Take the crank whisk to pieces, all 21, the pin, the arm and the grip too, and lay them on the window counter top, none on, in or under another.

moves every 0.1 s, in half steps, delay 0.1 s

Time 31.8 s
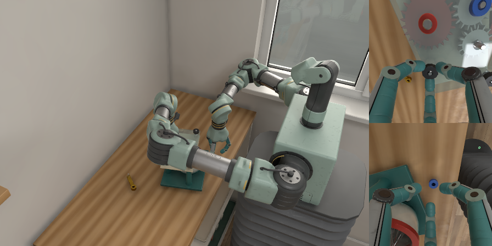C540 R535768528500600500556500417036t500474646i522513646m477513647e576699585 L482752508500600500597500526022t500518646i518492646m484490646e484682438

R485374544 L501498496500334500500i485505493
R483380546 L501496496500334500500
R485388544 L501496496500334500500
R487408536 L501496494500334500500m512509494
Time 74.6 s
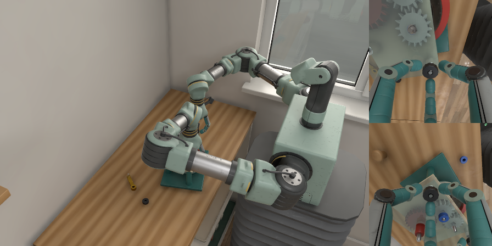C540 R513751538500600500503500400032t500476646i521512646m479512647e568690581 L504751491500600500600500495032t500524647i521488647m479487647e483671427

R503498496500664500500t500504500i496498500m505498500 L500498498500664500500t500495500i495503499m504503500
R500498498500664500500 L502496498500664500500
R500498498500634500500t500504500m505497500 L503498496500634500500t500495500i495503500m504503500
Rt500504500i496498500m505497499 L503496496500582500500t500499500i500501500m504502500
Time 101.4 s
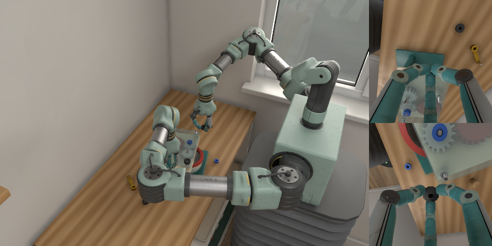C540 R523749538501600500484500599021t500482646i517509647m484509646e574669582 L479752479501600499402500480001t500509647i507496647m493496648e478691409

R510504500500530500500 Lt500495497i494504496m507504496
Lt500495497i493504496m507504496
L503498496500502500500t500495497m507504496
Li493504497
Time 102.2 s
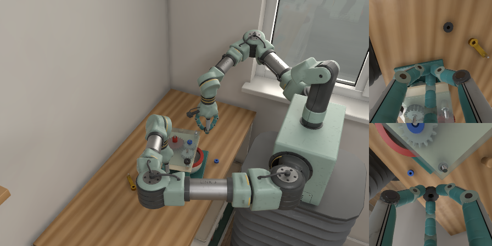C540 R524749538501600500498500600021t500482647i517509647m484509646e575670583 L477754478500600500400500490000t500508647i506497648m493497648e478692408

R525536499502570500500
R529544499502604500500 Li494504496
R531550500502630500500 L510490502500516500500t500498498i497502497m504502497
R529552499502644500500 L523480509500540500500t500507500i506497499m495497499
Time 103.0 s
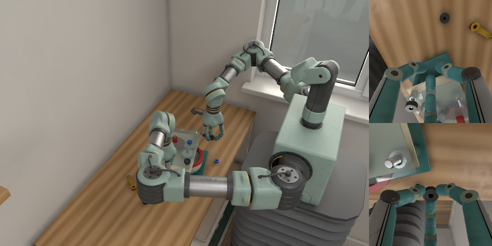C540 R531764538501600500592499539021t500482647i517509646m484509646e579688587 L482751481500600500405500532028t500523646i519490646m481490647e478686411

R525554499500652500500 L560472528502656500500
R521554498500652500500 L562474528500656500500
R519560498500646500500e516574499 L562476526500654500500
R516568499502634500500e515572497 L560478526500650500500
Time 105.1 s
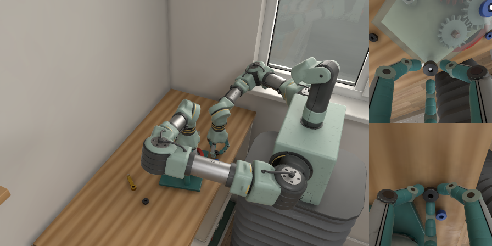C540 R537786538500600500557500418031t500477646i520511646m480511646e584710587 L502749491500600500545500589036t500526647i523487646m478487646e481677425

Rt500496500i504504500m496502500 L503508496500510500500
Rm497502500 L501504496500508500500t500496500i497502500m503502500
Rt500501500i498499500m502499500 L501502496t500495500i496502500m504502500
Rt500507498i492495497m509495497 L501502496t500495500m504502500
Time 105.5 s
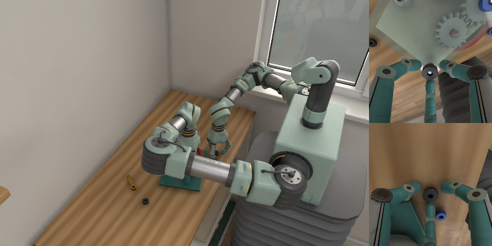C540 R537786538500600500557500418040t500472646i525515646m476514646e584710587 L502751491500600500550500587033t500524647i521488646m479488646e481677426

Rt500511497i486492495m514492495 Lt500495500i496502500m504502500
Rt500510497i488493495m513493495 Lt500495500i496502500m504502500
Rt500496502i505503503m494504503 Lt500499500i496502500m504502500
Rt500493503i507504504m491505504 Lt500499500i499500500m500501500
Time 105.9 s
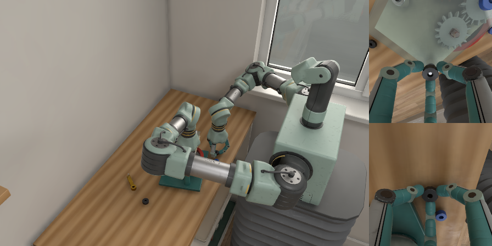C540 R537787538500600500557500418022t500479645i517510643m485509644e584710587 L502752491500600500551500586024t500520647i518490647m483490647e481678426

Ri508504504m490506504 Lt500495497i494504497m505503497
Ri504502501m495503501 Lt500490495i489506494m510506494
Rt500497501 L502500498500492500500t500487494i486508492m513508492
Rt500498500 L502498498500456500500t500488495m512507494
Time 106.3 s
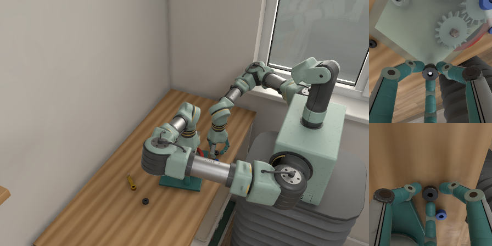C540 R537786538500600500557500418037t500474647i523513647m477513647e584710587 L502752491500600500551500586022t500519646i517490646m484491646e481678426

L502496498500412500500
Rm501499500 L500496498500378500500m511508494
L500496498500360500500i485507493
Ri500500501 L501496496500354500500i484504493m509512494
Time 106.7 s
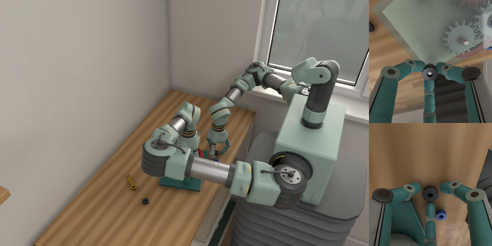C540 R537786538500600500557500418039t500473647i523513647m476514647e584710587 L502752491500600500508500600021t500518646i519494646m487487645e481681425

Rm502499500 L501496496500352502500i483500494m506514495e496542497
Rt500500501 L503496496500352500500i483497494m505518494
Rt500501500i499500500 L505496497500352500500i484493495m503521494
L507496497500352500500i485490496
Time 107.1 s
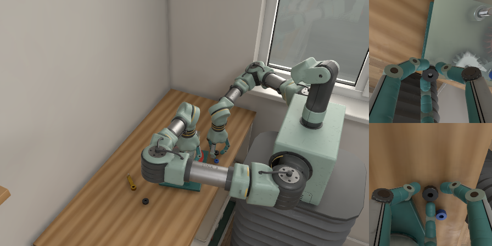C540 R536786538500600500557500418038t500472647i524513647m478513647e584710587 L502752491500600500435500576020t500518646i516499644m491483645e480687424

R502500498500500500500t500502499m499500500 L506496501500350500500
L506496501500350500500
L503496505500350500500
L499496504500350500500t501487494i493501497m499521495
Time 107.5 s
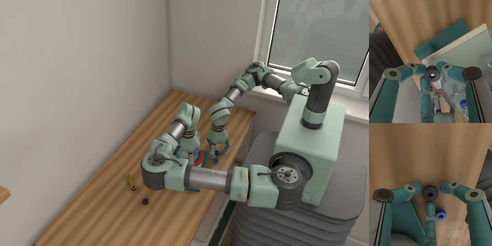C540 R537786538500600500557500418036t500474646i523513647m478512647e584710587 L503752490500600500400500507019t500520647i511489644m492484644e480694424

L498498502500350500500t501486494i495505498
L496496501500350502500
Rm501501500 L496496501500358502500t501486494i495504498m496520497
L493494503500394502500
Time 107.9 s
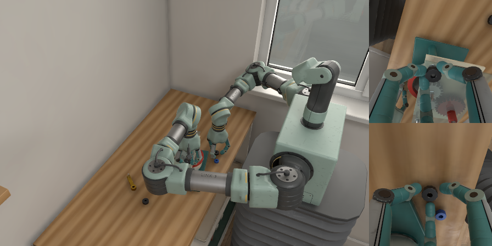C540 R537786538500600500557500418036t500474646i522513647m477513647e584710587 L503752490500600499426500433018t500520647i511491645m495484643e481700425

L494492499
L492492498502472500500t501486493i494500497
Lt501485493
hold
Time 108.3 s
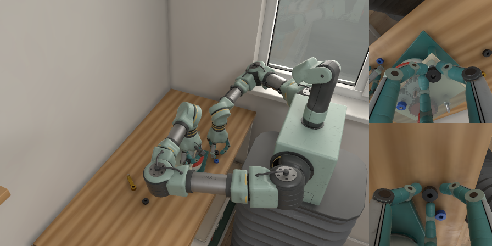C540 R537786538500600500557500418036t500474646i522513647m477513647e584710587 L504751491501600499453499412016t500519647i511493644m497484643e481702425

Ri501499500 Lt501487494
hold
L490496500502500502500t501487494i497503498
Ri501500500 L490492500
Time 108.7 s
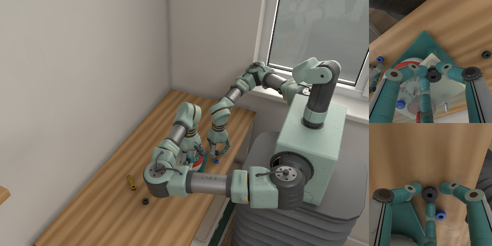C540 R537786538500600500557500418036t500474646i522513647m478513647e584710587 L504751491501600499455500411017t500519646i509491644m493484644e481703425

L490478500
R500494498i500499500m501499500 L486462497502504502500t501487494i498502499
R500474498t500504499i495497498m505497498 L468452488502520502500
R498446498t500508497i490494496m510494496 L446454473500542502500t501487494i496505497e490456467
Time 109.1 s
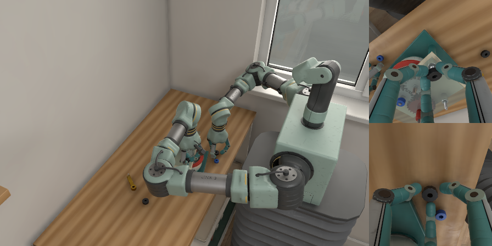C540 R537786538500600500557500418035t500474646i522512646m478513647e584709587 L502748491501600500454500411016t500519647i508493643m488486646e480699424

R493410493500504500500t500500501i500501500m499500500 L423476456500572500500t501491496i500502499m503513496
R484382487500508500500 L404504447500598500500t500494498i504499502m503508498
R470368478500512500500t500496502 L397536443500616500500t500493497m505508497
R455366471500512500500 L399562445502626500500t500492496i502499501m508510495
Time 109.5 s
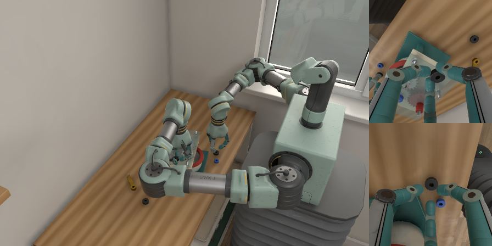C540 R535773538500600500555500416031t500476647i520512646m480512646e582701588 L490745485500600499424500435018t500519647i509495643m482488647e479694415

R440372464500514500500 L410586452502630500500t500491496i498501499m509511494
R429380458500514498500 L423604458502630500500t500490496i496502498m511512494
R418390451500516498500 L441618468500624500500t500489496i496503498m512513493
R411400446500514500500 L456624475500614502500t500488495i496503497m513514492
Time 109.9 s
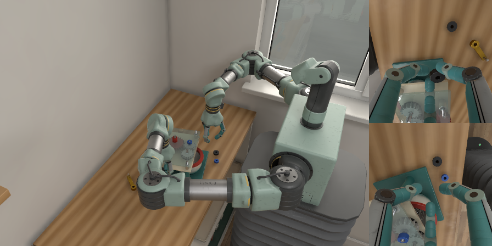C540 R525753532500600500548500412034t500475647i521513646m478512646e571691583 L476759478501600500400501498017t500519647i508495642m483488647e478697408

R405418445500512500500 L473626482502584502500
R407438445500510500500 L486620489502550502500m511515492
R423468454 L495600493m510515493
R445492467 L500574498
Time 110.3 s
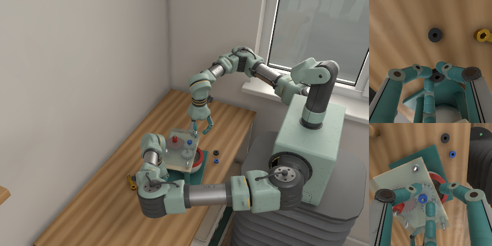C540 R510741524500600500542500409034t500475647i521513646m478512646e558684574 L471779476500600499409500541014t500519647i505497640m484488646e479706407

R471506482 L502544498t501491496i503498502m505512496
Lt501494497i507496504m502509498
hold
Lt501493497
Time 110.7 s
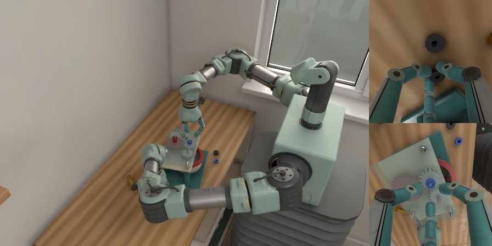C540 R505742521501600500541500409034t500475647i521513646m478512646e555684571 L470786475500600500410500543018t500520647i509495643m483488647e480709408

hold
hold
hold
Lt501491496i498501499m505509496
Lt501490496i497501498m507510495
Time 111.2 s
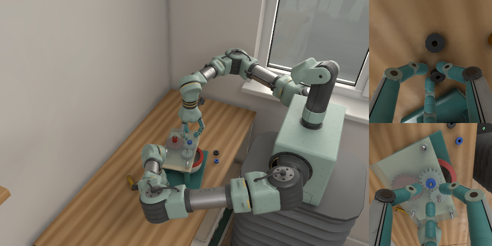C540 R505742521500600500541500409034t500475647i521513646m478512646e555684571 L470786475500600500409500542019t500520647i511494643m483488646e480709408

R504498501 Lt501489496i496502498m508512495
Lt501493498i501499501m504508498
Lt501493497m504509497
Lt501492496i501500500m506510496
Lt501490496i498501499m508511495
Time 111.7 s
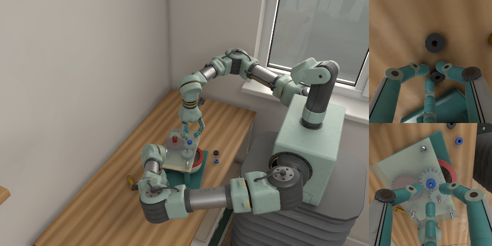C540 R505742521500600500541500409034t500475647i521513646m478512646e555685571 L470786475500600500409500542019t500520647i511494644m482488647e480709408

Lt501493497i501500500m504508497
hold
R503506496 Lt500497499i501499501m502504499
R503522496 Lt500499500i499500500m501500500
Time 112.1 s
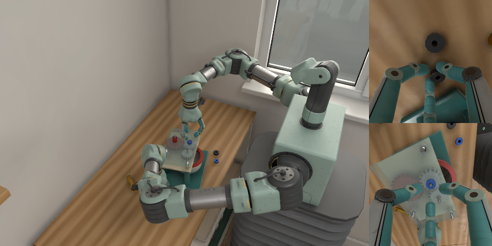C540 R505742521500600500541500409034t500475647i521513646m478512646e555685571 L470786475500600500409500542019t500519647i511494643m482488647e480709408

R503538496 Lt500501500i500499500m499499500
R502548498 Lt500503500i502499500m498499500
R502546498 Lt500504500i504498500m496499500
R502536498 Lt500505500i507496501m495499500
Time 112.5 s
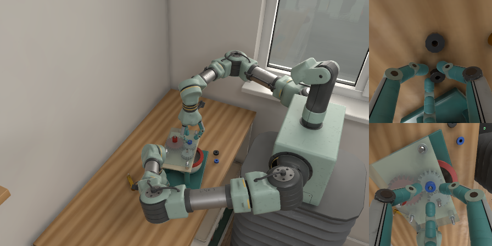C540 R505748521500600500541500409034t500475647i521513646m478512646e555689571 L470786475500600500409500542022t500522647i511493644m481487647e480709408

R504522499t500506500i497498501m503498501 Lt500505500i508496502m494499500
Lt500505500i507496502m495499500
R502504500t500506500i496498500m504498500 Li505497502m496500500
Rt500506500i495497500m505497500 Li503498501
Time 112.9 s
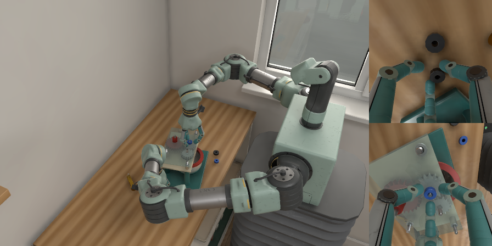C540 R505751521500600500541500409027t500481647i519511647m480511647e555691571 L470786475500600500409500542035t500527647i519489645m476486646e480709408

R502502500t500506500i495497500m505497500 Li502499501m500501500
Rt500506500i496497500m505497500 Lt500497499i497502499m504502499
R504502499500500500500t500500499m503499500 Lt500493498i493504497m509504497
Rt500504497i495497497m505497497 Lt500493498i492504497m508504497
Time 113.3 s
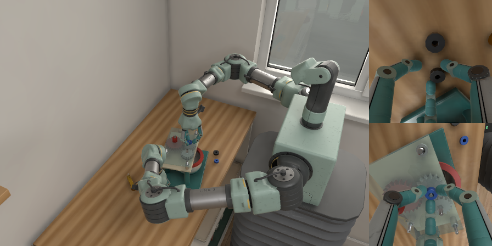C540 R505751521500600500541500409019t500485648i516509647m484509648e555691571 L471787475500600500409500542034t500526646i520488646m477487646e480710408

Rt500508496i491495495m509495495 Lt500501501i504498501m499499501
Lt500503502
Lt500504502m495499503
L504498503t500503501i503498501m498499501
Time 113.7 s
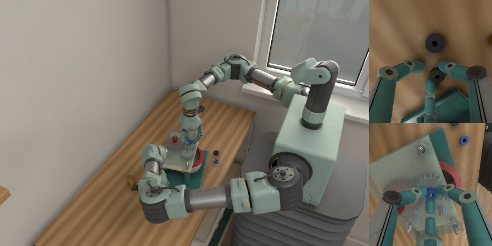C540 R505752521500600500541500409017t500485647i515509646m485508646e555691571 L470786475500600500409500542033t500525646i521488646m478487646e480709408

hold
Ri492495496 Lt500502500
hold
L502498498m499500500
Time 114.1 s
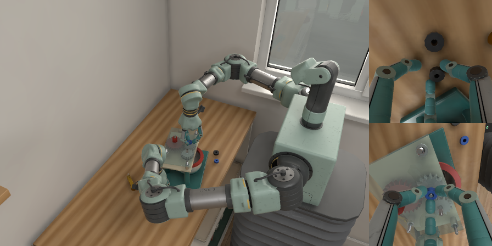C540 R505752521500600500541500409017t500485647i514509646m485508646e555691571 L471786476500600500409500542036t500527647i522487646m478487646e480709408

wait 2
R502478498 L502472498
R504452499 L502444500t500500501
R506414503 L502404500t500499500
R512394513 L504378503500496500500
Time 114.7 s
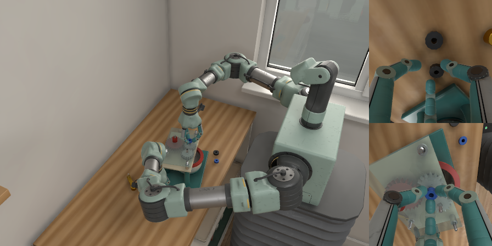C540 R505746521500600500541500409017t500485647i514509646m485508646e555687571 L470780476500600500409500542037t500527647i522487646m477487646e479705407

R525408540 L509360508500484500500
R538444567 L515356519500472500500
R549496593i493494496 L524362535498460500500
R556540607 L532372555498454500500t500504499i504498500m497498500
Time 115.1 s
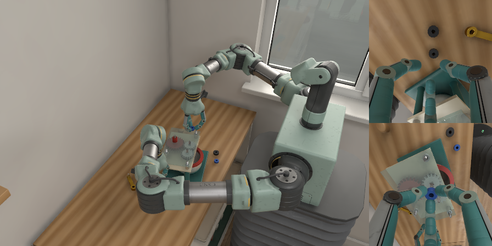C540 R509736529500600500541500409017t500485647i515509646m485508646e562680577 L472759478499600500405499531036t500526647i522487646m477487646e478693408

R558574611 L542388576498450500500t500512499i511494500m489494500
R556592607 L551406592500450498500t500520500i518490500m483490500
R554606598 L559428605500450500500t500525500i522487500m478487500
R550612589 L563448614500450500500t500526500i524486500m476486500
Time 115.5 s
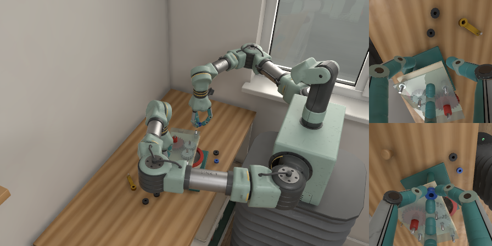C540 R518749547500600499541500409017t500485647i515508646m485509646e577688586 L479743491500600500400500505073t500546647i538478647m462478647e479685421

R545620580 L566468619500450500500t500525500i524486500m475486500
R541626573 L568484621500450500500t500526500i524486500m476486500
R533630559 L568496619500458500500t500527496i524486495m476486495
R526630546 L566506613502468500500t500525491i523487490m478487490
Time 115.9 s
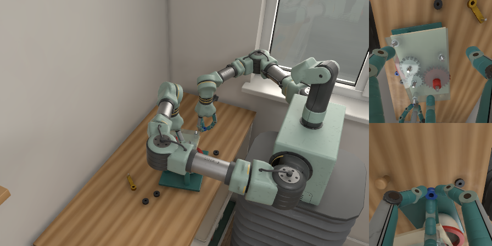C540 R524769559500600499541499409017t500485647i515508646m485509646e587698590 L489739511500600499402500478142t500580646i569460646m431460647e485684441

R517610528 L553510594502482500500t500517491m485491490
R510584512 L539512569t500510494
R506550503 L525506540
R503524496 L513502517t500501499
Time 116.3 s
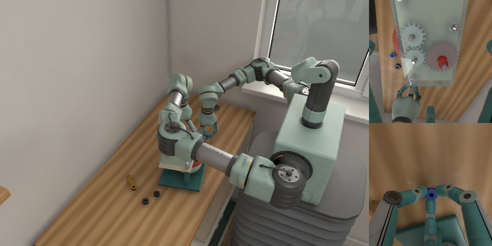C540 R526784563500600499541499409017t500485647i515508646m485509646e589707589 L496741524500600499404500470142t500598637i583452638m417452637e491685453

hold
Lt500499500
hold
hold
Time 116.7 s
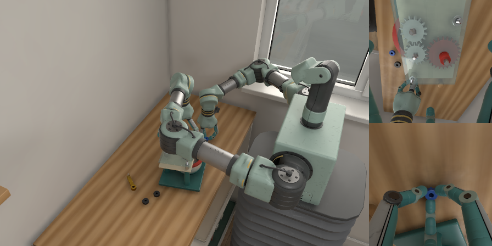C540 R526785563500600500541500409017t500485647i515508646m485509646e589707589 L497741525500600500404500470142t500597637i584452638m416451637e492685454

hold
hold
L501498496
Ri492495496m507494496 L501498494e501510504
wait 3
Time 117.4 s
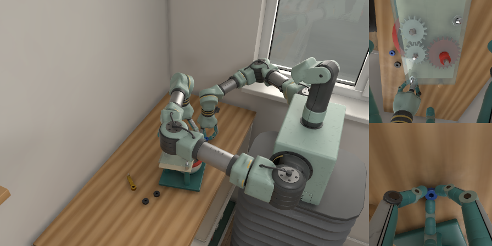C540 R526785563500600500541500409017t500485647i515509646m485508646e589707589 L497741525500600500404500470142t500597637i584452638m416451637e492686454

hold
Rt500505497i494496497m506497497 L501522496
Rt500502499i498499499m502499499 L501546496
Rt500499500i501500500m499500500 L501568494
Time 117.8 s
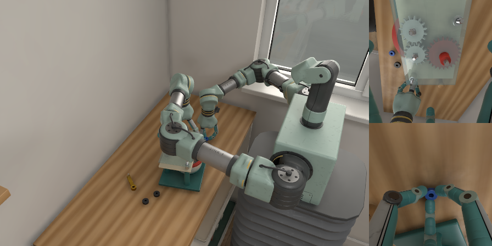C540 R527785563500600500541500409018t500485646i515509646m484508646e589707589 L497744524500600499404500470142t500597637i584452638m416451637e492688454

Rt500498500i502501500m498501500 L501574496
Rt500497500i503501500m497501500 L501564496
Rt500496500i504502500m496502500 L501546496
Rt500493500i505503500m496503500 L503526496
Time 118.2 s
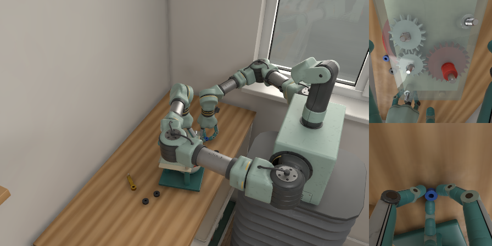C540 R526786563500600500541500409024t500481647i518510646m481510646e589707589 L497755524500600499404500470142t500597637i584452638m416451637e492695454

Ri503502500m498502500
hold
Rt500499500 L501498496t500496503i496502503m503502502
Lt500488508i489506508m509506508
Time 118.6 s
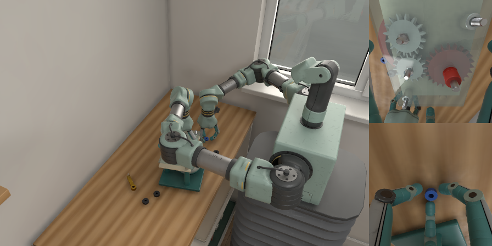C540 R526785563500600500541500409032t500476647i521512646m479511647e589707589 L497757524500600500404500470142t500596638i583452638m417452637e492697454

Lt500488508i489506508
Lt500489506i489506506m509505507
Lt500491503i489506503m512506504
Lt500502498i497502501m504502501
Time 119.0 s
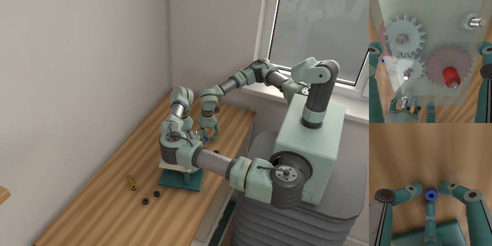C540 R526785563500600500541500409032t500476647i521512646m479511647e589707589 L497757524500600500404500470142t500585645i573457644m425457644e492696454

Lt500498500i493505504m508505504
Lt500493503i487509507m513508506
Lt500490504i484510506m515509506
hold
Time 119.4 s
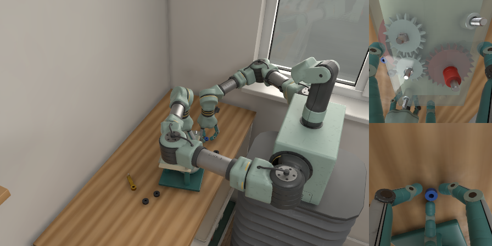C540 R526785563500600500541500409032t500476647i521512646m479511647e589707589 L497757524500600500404500471142t500585644i572458645m427459645e492696454

Lt500490503m514507505
Li487510505
Lm513507505
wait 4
R501496496
Lt500490504i487511506m512507505
hold
Li487512506
R501496496
hold
hold
L501488496
L501476496t500489504i488512505
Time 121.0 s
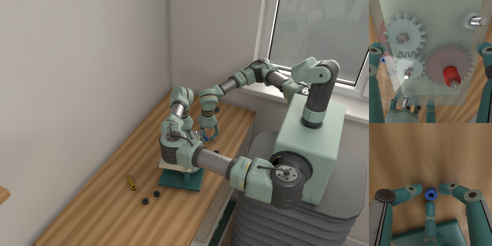C540 R526785563500600500541500409032t500476647i521512646m479511647e589707589 L497756524500600500404500470142t500585644i573458645m427458645e492696454

L501466496
L501460496
L503458494
L503456494i488512505m511507504
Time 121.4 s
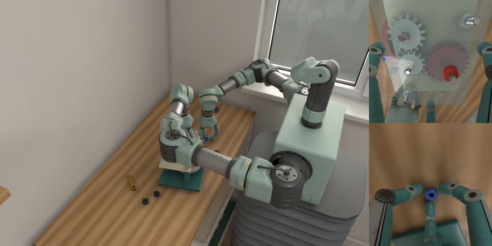C540 R526785562500600500541500409032t500476647i521512646m479511647e589707589 L497752525500600500404500470142t500586644i573458645m427459645e492693454

L501446494
L497434493
L480428476t501488504m509506504
L460430453500502500500
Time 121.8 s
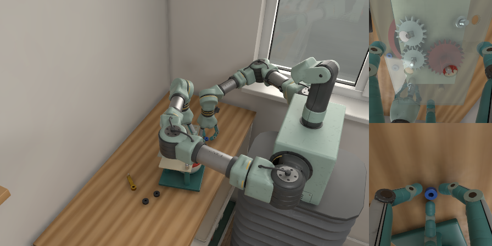C540 R526785562500600500541500409032t500476647i521512646m479511647e589707589 L496743524500600500404500470142t500586644i574459645m428459645e491687453

L435450426500504500500
L418476407500508500500
L407500394500510500500
R501494496t500497500i503501500m497502500 L403518389500510500500t501488504m508506503
